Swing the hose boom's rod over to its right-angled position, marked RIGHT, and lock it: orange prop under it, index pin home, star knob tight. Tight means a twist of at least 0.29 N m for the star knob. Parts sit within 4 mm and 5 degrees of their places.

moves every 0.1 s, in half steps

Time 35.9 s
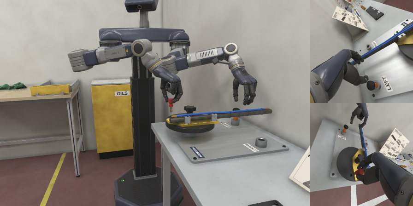C514 R513543453500600500596500474013t515532624i524559625m507562625r490543556l478542551e414504481 L591549466500600500469500595049t515485625i524421626m506421625r490460566l479461560e513513508

L512502548500496500500e503502500
L506502540
L503504531
L500508523
L499514518
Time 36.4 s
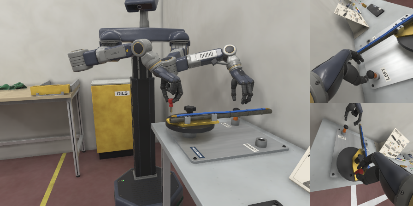C514 R513543453500600500596500474013t516532624i524559625m506561624r490543556l478542551e414504481 L593551476500600499468501595049t515485625i524421626m506421625r490460566l479461560e513515508

L497518517
L497518514
L497516511
L496516510
L497510506
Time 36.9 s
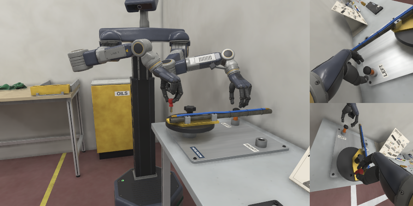C514 R513543453500600500596500474013t516532624i524559625m506561624r490543556l478542551e414504481 L592556479500600500468500595049t515485625i524421626m506421625r490460566l479461560e512518510

hold
L499500501
Rt500520493m500491496
hold
hold
L500502503
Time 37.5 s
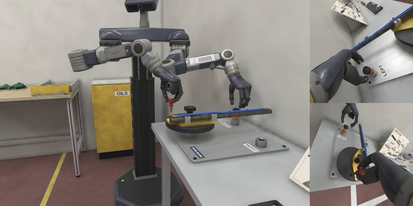C514 R513543453500600500596500474013t515533624i524559625m506562625r490543556l478542551e414504481 L592556479500600500468500595049t515485625i524421626m506421625r490460566l479461560e512518510

L500506503i500501500m500501500
L500508503
L497510503t500499500
L497512503i500501500
L500512503
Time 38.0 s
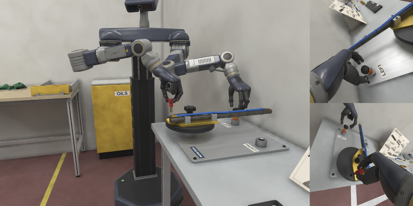C514 R513543453500600500596500474013t515533624i524559625m506562625r490543556l478542551e414504481 L591559479500600500468500595048t515484625i524422626m506422625r490460566l479461560e512520511

L500512503t501494499i500503499m500503499r500500499l500500499e500500500
L500510503t500499500i500501500m500501500r500500499
L500508503t500495500i500503500m500503500
L500506503t500501500i500499500m501500500r500500501
Lt500501500r500500501l500500501
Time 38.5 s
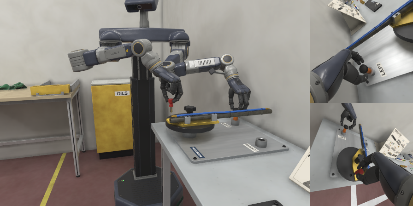C514 R513543453500600500596500474013t515533624i524559625m506562625r490543556l478542551e414504481 L592562479500600500468500595042t515481624i524424625m506424625r490460566l479461559e511521511

Li500499500m500499500
Lt500496500i500504500m500504500
hold
Lt500495500i500505500m500505500
Lt500496500i500505500m500505500
Lt500496500i500505500m500505500
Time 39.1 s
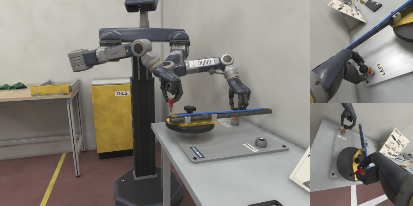C514 R513543453500600500596500474013t515533624i524559625m506562625r490543556l478542551e414504481 L592562479500600500468500595034t515477624i524428625m506429625r490460566l479461560e511521511

Lt500496500i500505500m500505500
Lt500496500i500505500m500505500
Lt500501500i500505500m500499500
Lt500493498i500502499m500502499r500500499l500500499
Lt501482495i499506498m499507497r500500497l500500497
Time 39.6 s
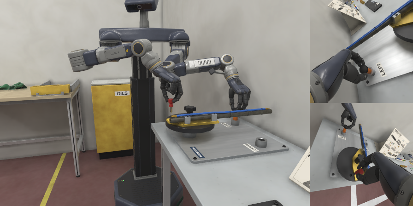C514 R513543453500600500596500474013t515533624i524559625m506562625r490543556l478542551e414504481 L592562479500600500468500595028t515476625i524434626m507433625r490460566l479461560e511521511

Lt502474492i498510497m499512496l501500497
Lt502481495i498509498m499510497r500500497
Lt502481494i499510497m500510496r500500497l501499497
Lt502480494i499511497m500510496r500500497
Lr500500497
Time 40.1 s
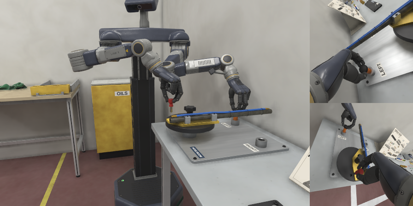C514 R513543453500600500596500474013t515533624i524559625m506562625r490543556l478542551e414504481 L592562479500600500468500595024t515473624i524434625m506434625r490460561l479460555e511521511

Lt502479494m500511496r500500497l500500498
Lt503478493l500500498
Li498511497r500499497l500500498
Lt503477493l500499498
Li498512496
Lt502476492m499512495r499499499
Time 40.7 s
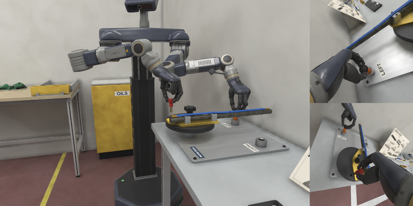C514 R513543453500600500596500474013t515533624i524559625m506562625r490543556l478542551e414504481 L592562479500600500468500595024t515473624i524434625m506434625r490459557l479459552e511521511

Ll500499499
Lt503475491r500499499
Li498513496r500498499
Lt503474491m500513495
Li498514496
L500496503
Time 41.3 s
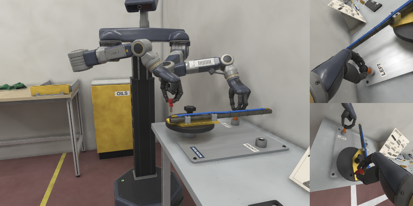C514 R513543453500600500596500474013t515533624i524559625m506562625r490543556l478542551e414504481 L592562479500600500468500595024t515473624i524434625m506434625r490457556l478458551e511521511

L500492503
L500488503
L499486501
L499486501
L497484503
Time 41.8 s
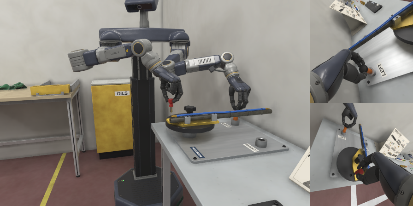C514 R513543453500600500596500474013t515533624i524559625m506562625r490543556l478542551e414504481 L591559479500600500468500595024t515473624i524434625m506434625r490457556l478458551e511520511

L499482504
L500482503
L501484504
L500484503
L500484500
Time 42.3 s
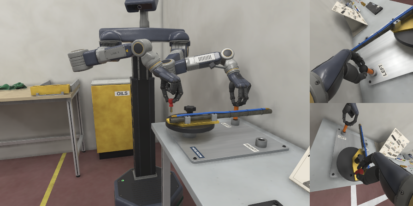C514 R513543453500600500596500474013t515533624i524559625m506562625r490543556l478542551e414504481 L591554480500600500468500595024t515473624i524434625m506434625r490457556l478458551e512518510

L500486500
L500488503
L500490503
hold
hold
hold
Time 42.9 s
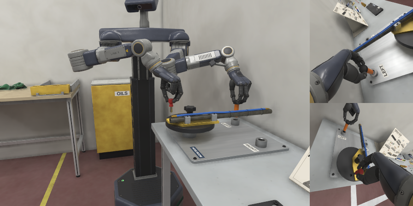C514 R513543453500600500596500474013t515533624i524559625m506562625r490543556l478542551e414504481 L592552479500600500468500595024t515473624i524434625m506434625r490457556l478458551e512517509

L499488501
L499478501e503482494
L500470500
L500466497
L500464494
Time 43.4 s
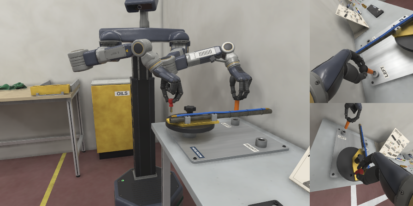C514 R513543453500600500596500474013t515533624i524559625m506562625r490543556l478542551e414504481 L591546479500600500468500595024t515473624i524434625m506434625r490457556l478458551e513513508

Ri498489497m500491497 L500462492
L500462489
L500462486
L501462484
L501464482e506474494
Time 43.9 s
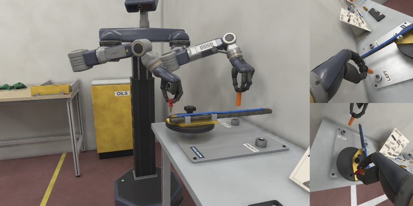C514 R513543453500600500596500474013t514533624i525558626m506562625r490543556l478542551e414504481 L592537475500600500468500595024t515473624i524434625m506434625r490457556l478458551e514508506

L500470477
L500474472
L501476465
L503476455
L501480448
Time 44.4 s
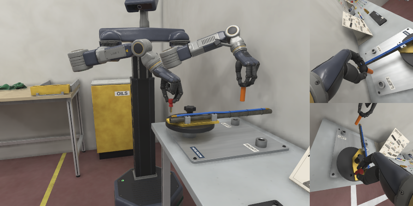C514 R513543453500600500596500474013t514533624i525558626m506562625r490543556l478542551e414504481 L592529465500600500468500595024t515473624i524434625m506434625r490457556l478458551e517503505

L501482445
L501486445t502474491i498515495m500513495e513484496
L501490442
Rt503520493i497489496m500490496 L501498442
L501504442
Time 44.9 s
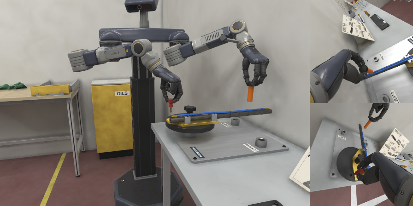C514 R513543453500600500596500474013t514533624i525558626m506562625r490543556l478542551e414504481 L592526450500600500468500595024t515473624i524434625m506434625r490457556l478458551e521500504

L502510441
L502512441
L501516445
L503520452e528500497
L504520462e524498498
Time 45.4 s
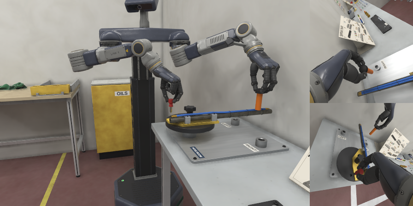C514 R513543453500600500596500474013t515533624i524559626m507562625r490543556l478542551e414504481 L593531432500600500468500595024t515473624i524434625m506434625r490457556l478458551e529500503

L501520470
L501524479
L501530484
L500534486
L497536489
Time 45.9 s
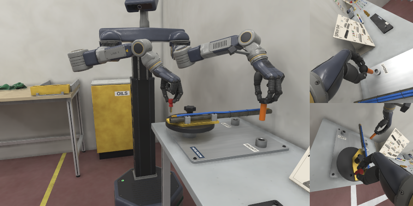C514 R513543453500600500596500474013t515533624i524559626m507562625r490543556l478542551e414504481 L594539425500600500468500595024t515473624i524434625m506434625r490457556l478458551e533503503

Rt504520493i497489495 L497536492
L500536494
L499534499
L500530500
L499526501
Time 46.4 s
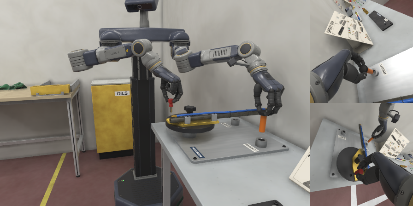C514 R513543453500600500596500474013t516532624i523559625m507562625r490543556l478542551e414504481 L594548423500600500468500595024t515473624i524434625m506434625r490457556l478458551e534508504

L500520503
L500512503t504474491i497515495
hold
hold
hold
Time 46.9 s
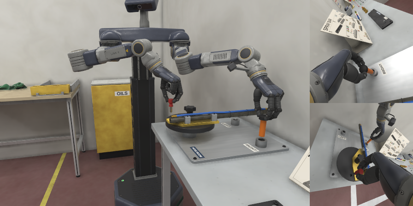C514 R513543453500600500596500474013t516532624i523559625m507562625r490543556l478542551e414504481 L594552423500600500468500595024t515473624i523434625m506434625r490457556l478458551e534510504

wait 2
L499498501
L499500501
L500504500
L499506501
L499506501
Rt501520493i498489496 L500506503
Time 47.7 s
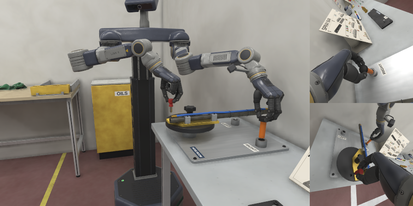C514 R513543453500600500596500474013t516532624i523559625m507562625r490543556l478542551e414504481 L594554423500600500468500595024t515473624i523434625m506434625r490457556l478458551e534510504

L500508503
L499510504
L499510504
L499508504
L497506503
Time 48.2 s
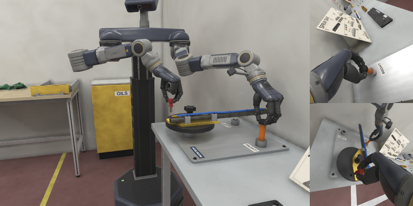C514 R513543453500600500596500474013t515532624i523559625m507562625r490543556l478542551e414504481 L594557423500600500468500595024t515473624i523434625m506434625r490457556l478458551e534512504

L499504501
hold
hold
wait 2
Lt502474491
hold
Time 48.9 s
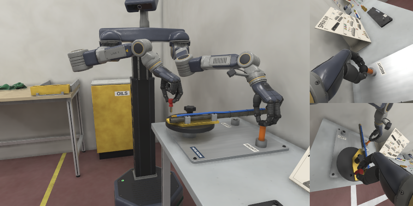C514 R513543453500600500596500474013t515532624i523559625m507562625r490543556l478542551e414504481 L594558422500600500468500595024t515473624i523434625m506434625r490457556l478458551e534512504

hold
L499500504
L499502504e503494497
L500504503
L500504503
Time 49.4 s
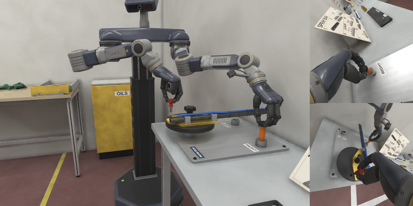C514 R513543453500600500596500474013t515532624i523559625m507562625r490543556l478542551e414504481 L594558422500600500468500595024t515473624i523434625m506434625r490457556l478458551e534512504

L499508504
L499510504
L499508504
L500506503
L499506501
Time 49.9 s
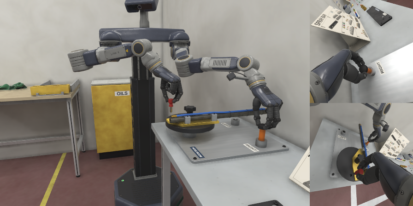C514 R513543453500600500596500474013t515532624i523559625m507562625r490543556l478542551e414504481 L594561423500600500468500595024t515473624i523434625m506434625r490457556l478458551e534513504

hold
Ri498490497 L499500504
hold
hold
Lt501480494i499511496m500510496
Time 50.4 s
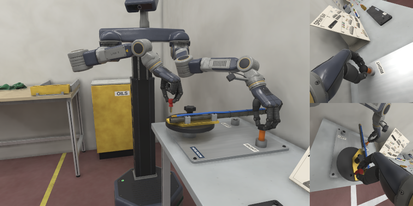C514 R513543453500600500596500474013t515533624i523559626m507562625r490543556l478542551e414504481 L593562423500600500468500595024t515473624i523434625m506434625r490457556l478458551e534513505

Lt500493499i500504499m500503499
Lt500501500i500499500m500499500
Lt500502500i499497500m500498500
Lt501502499i499496500m500497500
Lt500503500i500496500m500496500
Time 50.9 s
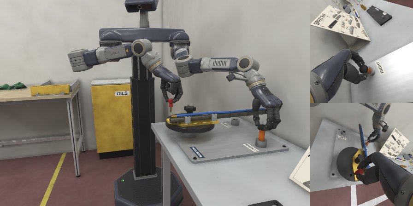C514 R513543453500600500596500474013t515533624i523559626m507562625r490543556l478542551e414504481 L593562423500600500468500595030t515476624i523431625m506431625r490457556l478458551e534513505

Lt500508500i500492500m500491500r500502504l500502504
Lt500507500i501494500m500493500r500501504l500501503
Lm500496500r500502507l501502506
Lt500501500r500500504
Lr500500503l500500503
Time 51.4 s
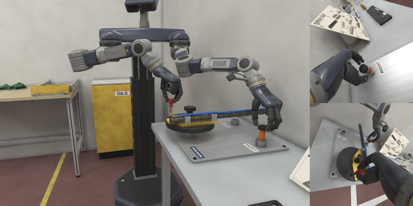C514 R513543453500600500596500474013t515533624i523559626m507562625r490543556l478542551e414504481 L593562423500600500468500595044t515483624i524424625m506424625r490459563l479460557e534513505

Lr500500502l500500502
Li500499500r500500502l500500502
L500494503
L500490503t500501500m500499500r500500501
L500484503r500501501
L500482503
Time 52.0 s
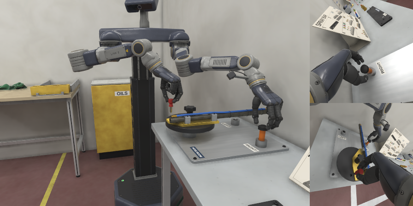C514 R513543453500600500596500474013t515533624i523559626m507562625r490543556l478542551e414504481 L594559423500600500468500595046t515483624i524423625m506423625r490459565l478460559e534513504

L499480504
L499478504
L499476504
L499476507
L494474514
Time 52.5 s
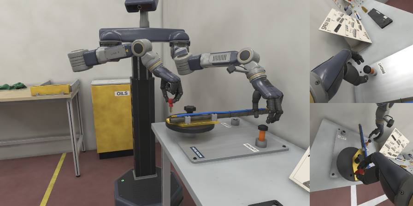C514 R513543453500600500596500474013t515533624i523559626m507562625r490543556l478542551e414504481 L593554424500600500468500595046t515484624i524423625m506423625r490460566l478460559e533510504

L493472521500502500500
L492474528500504500500
L490476533500506500500
L490482535e477490500
L489488537501504501500e479494502
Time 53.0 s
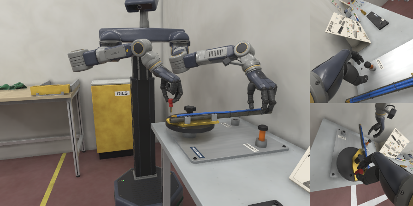C514 R513543453500600500596500474013t515533624i523559626m507562625r490543556l478542551e414504481 L591548431500600499471501596046t515484624i524423625m506423625r490460566l478460559e527509504

Rt500519493i499490496m499490495 L488492538501506501500
L488496541500506500500
L486500545500506500500
L485502547m500501500
L486502543500504500500
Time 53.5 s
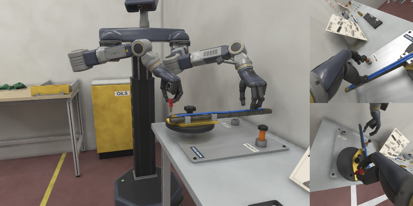C514 R513543453500600500596500474013t515532624i525558625m506562625r490543556l478542551e414504481 L587547443500600499476501597046t515484624i524423625m506423625r490460566l478460559e519511506

L488502538500506500500t500499500e482502504
Rt502520493 L490502530
L496502521
Rt502522492m499489495 L497506511t501495500i500503500m500503500
Ri497490496 L499512504t500498500i500502500m500502500
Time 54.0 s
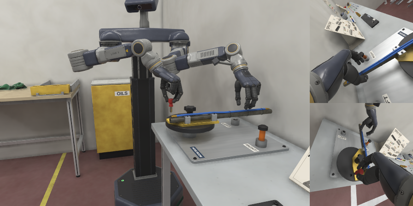C514 R513543453500600500596500474012t515533624i525558625m506562625r490543556l478542551e414504481 L585549448500600499478501598041t515481624i524425625m506425625r490460566l478460559e515512507

L500516503t501492499i500504500m500504499r500500499
Rt502523491 L500520503t500501500i500499500m501500500r500500501
Ri498489496m500488495 L500522503t500501500i500501500m500500501
L501520501t500501500m500499500r500500501
L501518501t500501500m500501500
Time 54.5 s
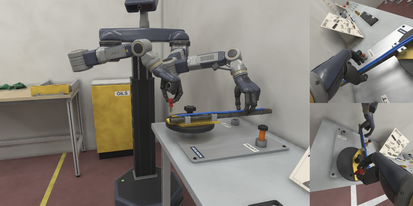C514 R513543453500600500596500474012t515533624i524559625m505562625r490543556l478542551e414504481 L586555448500600499478501598038t515479624i524426625m506426625r490460566l478460559e515516508

Rt502523491m500487494 L500516503m500501500
L500508503
Rt503524490i497488495
Rt503525490i497487495
Rm500486494
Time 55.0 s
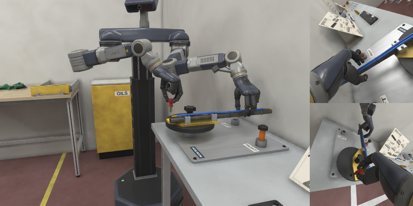C514 R513543453500600500596500474012t515533624i524559625m505562625r490543556l478542551e414504481 L586556448500600499478501598038t515480624i524427625m506427625r490460566l478460559e515517508

Rt503526489m500486493 Lt500497500i500504500m500504500
Lt500496500m500505500
Li500504500m500505500
Lt500497500i500504500m500505500
Lt500497500i500504500m500505500
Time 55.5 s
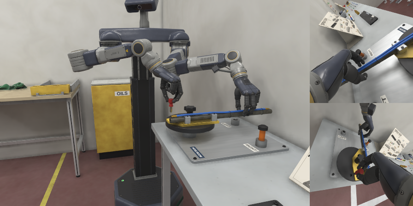C514 R513543453500600500596500474012t515533624i524559625m505562625r490543556l478542551e414504481 L586556448500600499478501598028t515476624i524432625m506434625r490460566l478460559e515517508

Lt500497500i500504500m500505500
Lt500497500i500504500m500505500
Lt500497500i500504500m500505500
Lt500496500i500504500m500506500
Lt500496500i500505500m500501499
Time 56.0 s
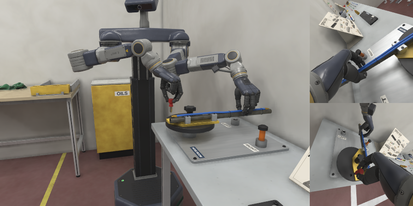C514 R513543453500600500596500474012t515533624i524559625m505562625r490543556l478542551e414504481 L586556448500600499478501598017t515471624i524438625m506440626r490460566l478460559e515517508

Lt500496500i500505500m500499499
Lt500501500i500505500
Lt500495499i499502499m500505499r500500499
Ri497486494 Lt501488497i498505498m499508498r500500497l501500498
Lt501482495i498507497m499510497
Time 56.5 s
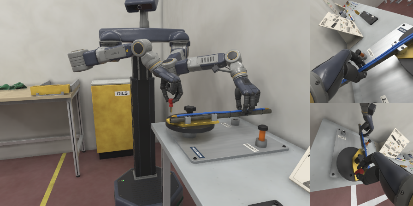C514 R513543453500600500596500474012t515533624i524559625m505562625r490543556l478542551e414504481 L586556448500600499478501598014t515470624i523440625m506441625r490460565l479460558e515517508

Lr500500497l501500497
Lt502483494i499509497m500509496r500500497
Lt502483495r500500497l500500498
Lm500510496r500500497l500500498
L499500499501502501500
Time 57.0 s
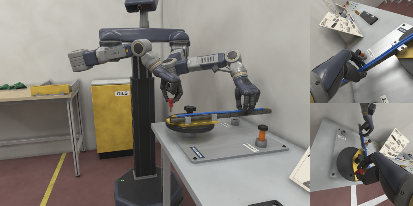C514 R513543453500600500596500474012t515533624i524558625m505561625r490543556l478542551e414504481 L586556448500600499478501598013t515469624i524441625m507442625r490460560l479460555e515517508

L497502494501504501500r500499497l500499498
L497502492500506500500
L499502490500506500500t501485495i499506498m499507497r500499498l500499498
L497500489500508500500t501488497i499503499m499505498r500499499
L499500487500508500500t500492498i500502500m499503499
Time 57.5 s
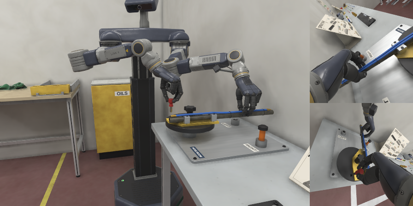C514 R513543453500600500596500474012t515533624i524558625m505561625r490543556l478542551e414504481 L586556445500600500484500599014t515470624i523442625m506442625r490459558l478459552e518516507

L499500487499508501500m500503499r499499501l500500502
L497500489497508500500i500502499r499500502
L496502487499508499500
L496502484500508500500e513492496
L496500484500508500500r500500501l501501501e514488494
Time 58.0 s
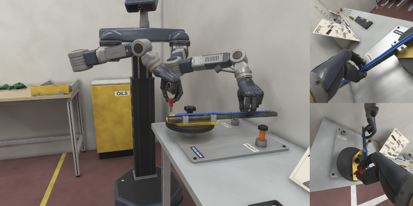C514 R513543453500600500596500474012t515533624i524558625m505561625r490543556l478542551e414504481 L585556442500600500490500600014t515470625i524441625m506442626r490459560l478459554e521515506

L496500484500510500500
L496502484500510500500t501492498r500500501
L494502483499510501500
L493500484499510501500
L493500484500510500500
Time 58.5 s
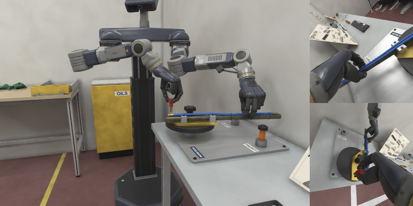C514 R513543453500600500596500474012t515533624i524558625m505561625r490543556l478542551e414504481 L584556437500600500499500600014t515471624i524441625m506442625r490459561l479460555e524513505

L493502484500510500500
L493502484500510500500
L493500484500510500500
L490500485499508501500
L491500486497508500500
